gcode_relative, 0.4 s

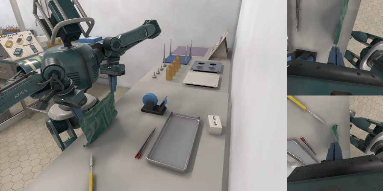R 364 -202 1051, -7 24 -97, -96 -26 0, 2. L 301 28 1051, 5 -17 -98, -96 -26 0, 2. Base. Camera 933 -485 1440, -57 67 -48, 77 63 -5

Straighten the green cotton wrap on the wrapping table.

T1 G91 G1 X25.4 Y7.6 Z-28.0 A0.0 B0.0 C0.0 S3.3
T2 G91 G1 X23.6 Y5.4 Z-29.4 A0.0 B0.0 C0.0 S3.3
